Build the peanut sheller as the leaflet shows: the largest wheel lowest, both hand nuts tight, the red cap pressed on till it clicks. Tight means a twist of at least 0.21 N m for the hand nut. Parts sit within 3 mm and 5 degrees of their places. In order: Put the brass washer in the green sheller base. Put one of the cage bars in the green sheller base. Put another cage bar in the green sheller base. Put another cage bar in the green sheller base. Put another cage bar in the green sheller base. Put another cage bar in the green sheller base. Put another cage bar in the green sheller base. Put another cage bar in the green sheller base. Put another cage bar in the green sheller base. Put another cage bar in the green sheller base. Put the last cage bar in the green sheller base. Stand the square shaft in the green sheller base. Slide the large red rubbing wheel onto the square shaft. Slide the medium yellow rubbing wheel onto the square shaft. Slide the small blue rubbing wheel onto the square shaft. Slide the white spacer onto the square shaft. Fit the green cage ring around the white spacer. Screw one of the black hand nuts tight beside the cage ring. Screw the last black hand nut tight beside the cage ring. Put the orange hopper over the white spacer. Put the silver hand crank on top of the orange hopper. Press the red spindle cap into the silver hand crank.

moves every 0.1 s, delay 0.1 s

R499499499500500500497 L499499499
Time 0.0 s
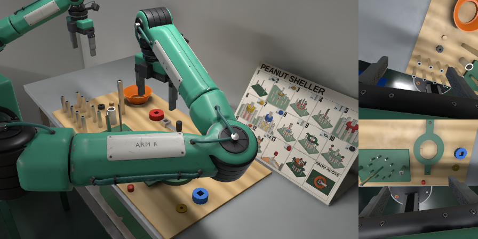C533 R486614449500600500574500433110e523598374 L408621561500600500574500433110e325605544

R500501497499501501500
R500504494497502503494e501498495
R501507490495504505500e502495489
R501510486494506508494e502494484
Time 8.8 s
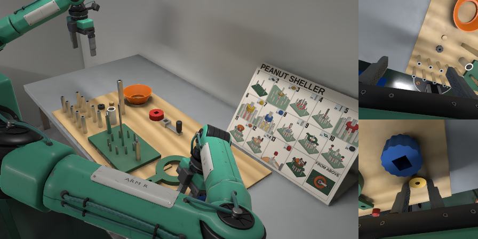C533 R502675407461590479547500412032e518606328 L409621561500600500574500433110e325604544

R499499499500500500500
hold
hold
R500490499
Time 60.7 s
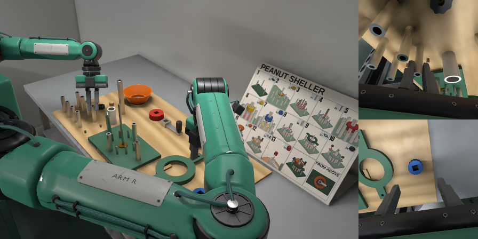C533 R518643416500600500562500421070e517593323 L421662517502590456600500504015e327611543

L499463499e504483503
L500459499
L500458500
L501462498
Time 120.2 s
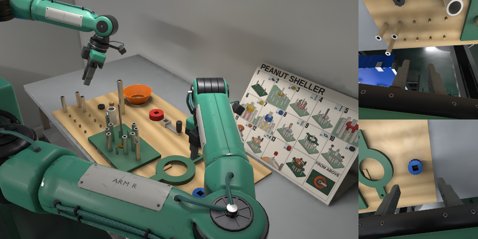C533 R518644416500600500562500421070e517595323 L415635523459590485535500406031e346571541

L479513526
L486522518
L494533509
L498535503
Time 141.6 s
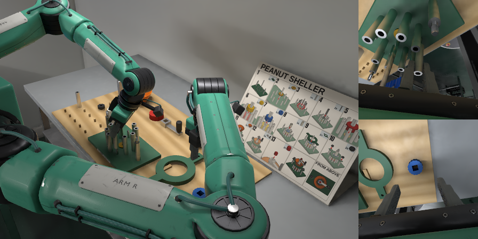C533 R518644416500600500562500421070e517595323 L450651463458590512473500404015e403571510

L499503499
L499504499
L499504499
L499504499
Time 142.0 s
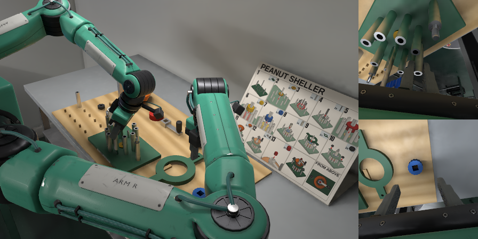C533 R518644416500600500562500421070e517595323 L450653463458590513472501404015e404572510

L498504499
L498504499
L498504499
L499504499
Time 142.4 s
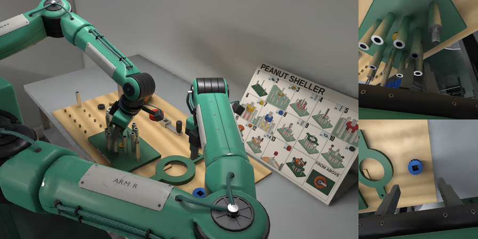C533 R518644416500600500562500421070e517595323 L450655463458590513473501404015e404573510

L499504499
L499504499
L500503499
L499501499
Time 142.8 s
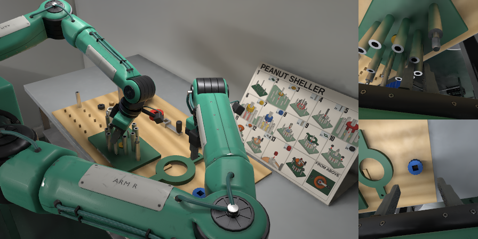C533 R518644416500600500562500421070e517595323 L450657463458590513472501404015e404575510

L499500499
L499501499
hold
hold
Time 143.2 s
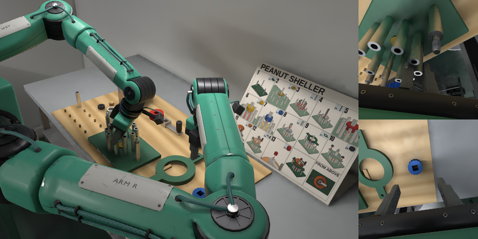C533 R518644416500600500562500421070e517595323 L450658463458590513472501404015e405575510

hold
L499499499500500500514
L499499499499500500510
Le500498499
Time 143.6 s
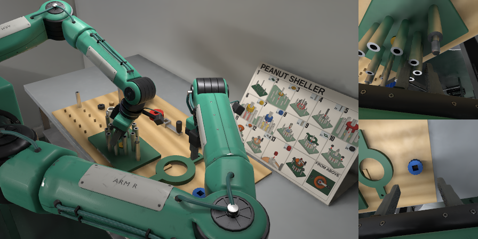C533 R518644416500600500562500421070e517595323 L450658463458590513472501404029e405575510

hold
L499493500
L500484500
L502472499
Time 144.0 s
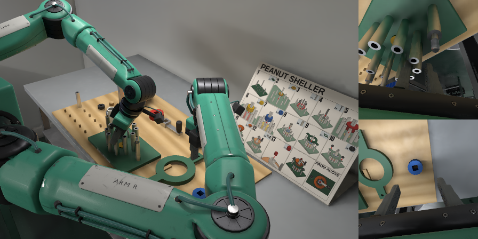C533 R518643416500600500562500421070e517595323 L450656463458590512472500404025e405574510

L503459498
L502452499e495474496
L499451500
L495456504
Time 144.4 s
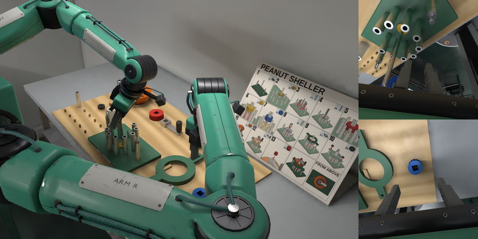C533 R518643416500600500562500421070e517594323 L452639463458590512472500404025e403566509

L491467511
L485481522500500500504
L478494533e475495520
L474501538
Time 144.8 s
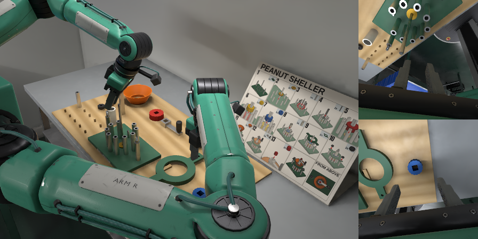C533 R518644416500600500562500421070e517594323 L447627469458590512472500404029e396559512

L472502539
L472503540e467501524
L472505541
L471505541
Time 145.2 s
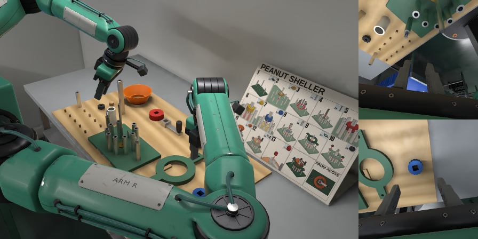C533 R518643416500600500562500421070e517594323 L438629485458590512472500404029e382558523

L470504541
L470503541e464503516
L471504541
L472504541
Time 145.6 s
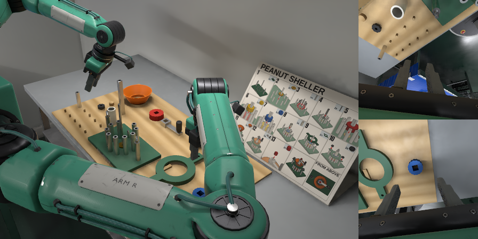C533 R518644416500600500562500421070e517594323 L424631505458590512472500404029e365560532

L472505543e466506512
L472507543501500500505
L472508541
L471508539
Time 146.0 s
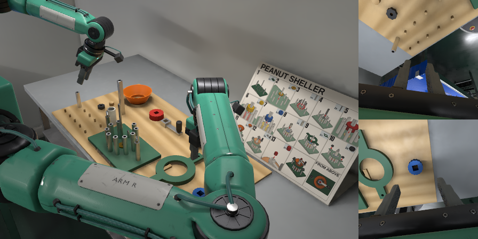C533 R518643416500600500562500421070e517594323 L413634523458590512473500404034e349562538

L470507539500500500497e468507505
L472509538
L476512535
L484521526
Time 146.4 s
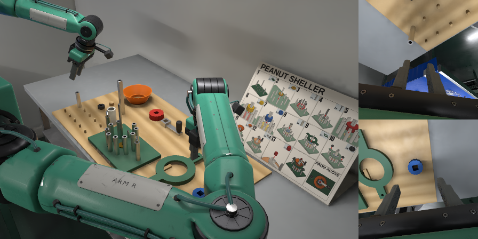C533 R518643416500600500562500421070e517595323 L401638540458590512473500404031e335566541

L492533515e501514504
L498536507
L501529502
L501520499501500500504
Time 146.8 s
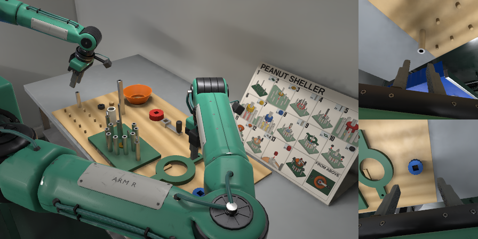C533 R518644416500600500562500421070e517594323 L398651546458590512473500404031e333572542

L499512498
L499508498500500499497
L499507498
L500507499
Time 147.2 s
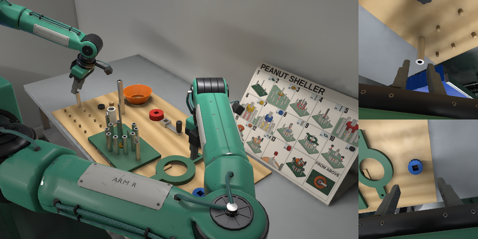C533 R518643416500600500562500421070e517594323 L399657546458590512473500404032e334575543

L500507499
L499506499500500500496
L499504499
L499504499
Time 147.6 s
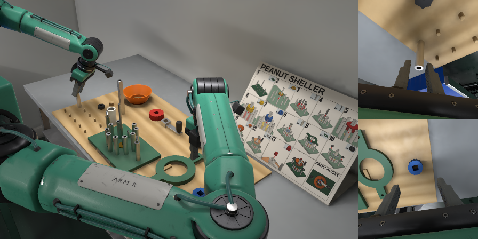C533 R518643416500600500562500421070e517594323 L399660546458590512473500404028e335577543

L499504499
L499504500
L499504500
L499503499
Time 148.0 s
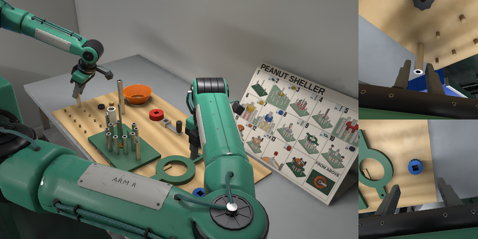C533 R518643416500600500562500421070e517594323 L399662545458590512473500404028e335578543

hold
hold
L499499500500500500496
hold
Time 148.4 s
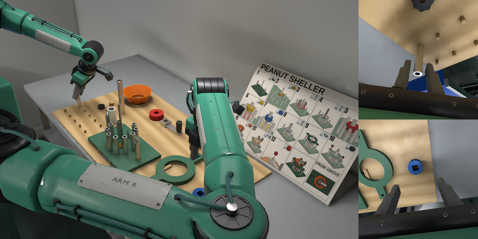C533 R518643416500600500562500421070e517594323 L399663545458590512473500404028e335579544

L499500500500500500496
hold
L499499499500500500496
hold
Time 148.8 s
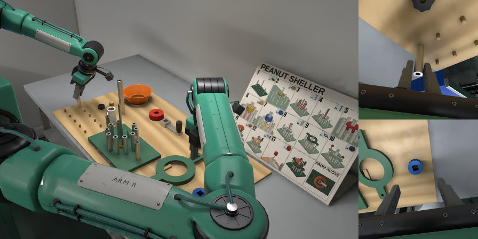C533 R518643416500600500562500421070e517594323 L399663545458590512473500404016e335579544

L499499500500500500496
hold
hold
hold
L499492499e501494499
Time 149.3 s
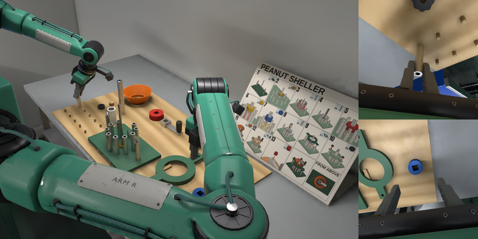C533 R518643416500600500562500421070e517594323 L399663545458590512473500404015e335579544

L499482499
L500470499
L500463500
L500460501e497482496
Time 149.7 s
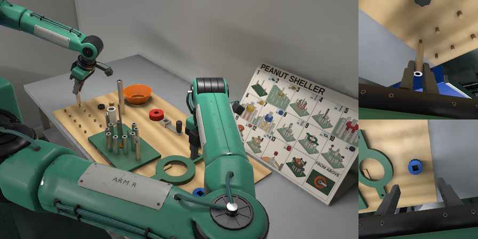C533 R518644416500600500562500421070e517594323 L399656545458590512473500404015e334575543

L500461501
L501462498
L502465494
L507474487
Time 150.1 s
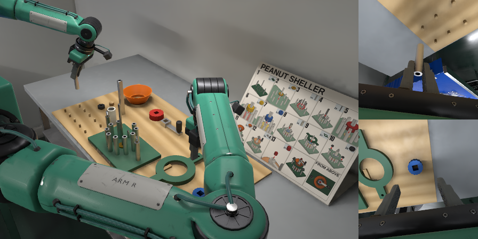C533 R518643416500600500562500421070e517594323 L400639545458590512473500404015e332568541

L514484481e517489496
L521494475
L525499472
L526501470
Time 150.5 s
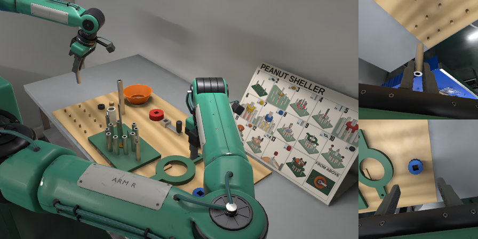C533 R518643416500600500562500421070e517595323 L406632538458590512473500404015e338563540

L526500469e533497495
L527499471
L528499473
L527499474
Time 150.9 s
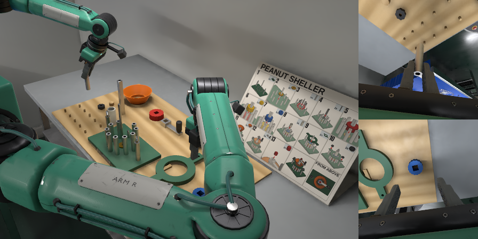C533 R518643416500600500562500421070e517594323 L417632525457590512473500404015e352562537

L526498473e533498489
L526499471
L527499469
L526500471
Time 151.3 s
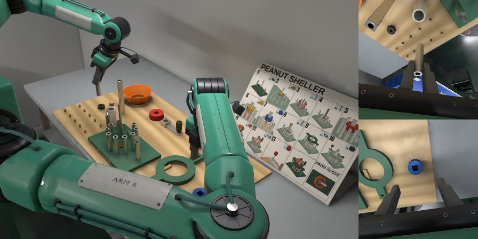C533 R518644416500600500562500421070e517594323 L430632513457590512473500404015e366561533

L525500473e531501485
L524500473
L525500473
L525500473
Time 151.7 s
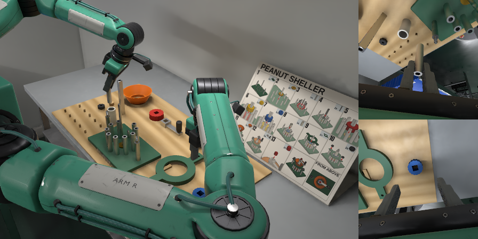C533 R518644416500600500562500421070e517594323 L440632503457590512473500404015e379562526

L525501474e530503481
L522505477
L517510481
L510520488
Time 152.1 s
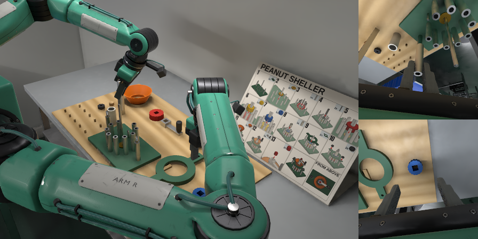C533 R518643416500600500562500421070e517594323 L452633490457590512473500404015e392564519

L504527495
L501526499e508514498
L500520500
L500512500
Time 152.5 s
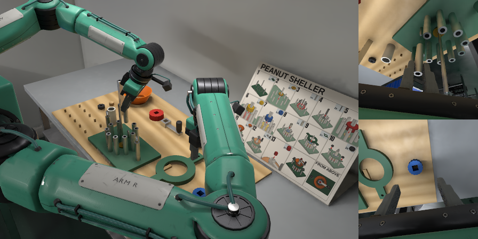C533 R518644416500600500562500421070e517594323 L456643487457590512473500404015e397570517

L499507500
L498504500
L498504501
L499503501
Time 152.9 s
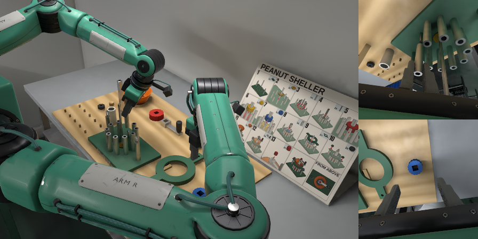C533 R518644416500600500562500421070e517594323 L456647487458590512473500404015e397572517

L499503500
L499503500
L498503500
L498502500
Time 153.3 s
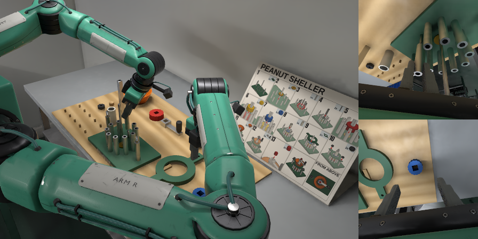C533 R518644416500600500562500421070e517594323 L456649487458590512473500404015e398573517

hold
L499499500
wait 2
L499500499
L499501499
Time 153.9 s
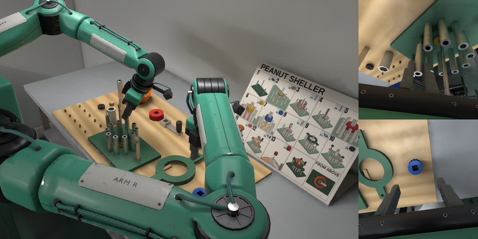C533 R518644416500600500562500421070e517594323 L456650487458590512473500404015e398574517

L499501499
L499501499
L499501499
hold
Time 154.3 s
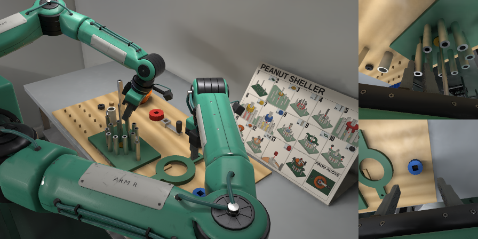C533 R518644416500600500562500421070e517594323 L456651487458590512473500404015e398574517

L498501500
L498502500
L499502500
L499502499
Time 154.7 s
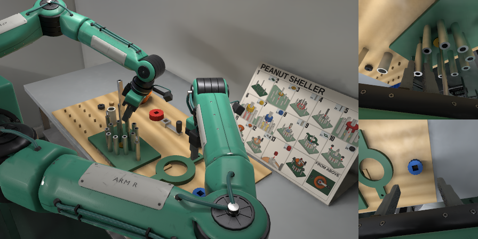C533 R518644416500600500562500421070e517594323 L456652487458590512473500404015e398575517

L499503498
L498504498
L498504499
L498504499
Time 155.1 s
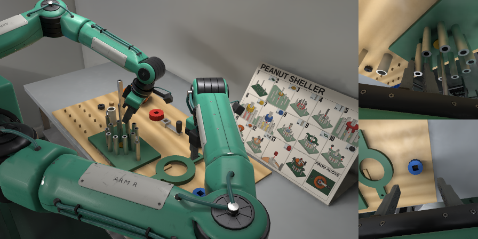C533 R518644416500600500562500421070e517594323 L456653486458590513473501404015e399575516

L498504499
L498504498
L498504499
L498499500500500500500
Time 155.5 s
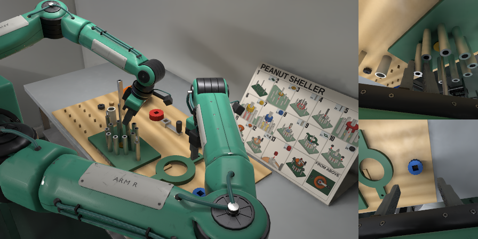C533 R518644416500600500562500421070e517594323 L456655486458590513473501404015e399577517

hold
hold
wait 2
L499499499
hold
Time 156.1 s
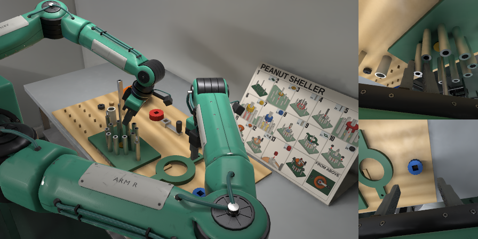C533 R518644416500600500562500421070e517594323 L456655486458590513473501404015e399577517

hold
L498500500499500500500
L498501500
L498501500
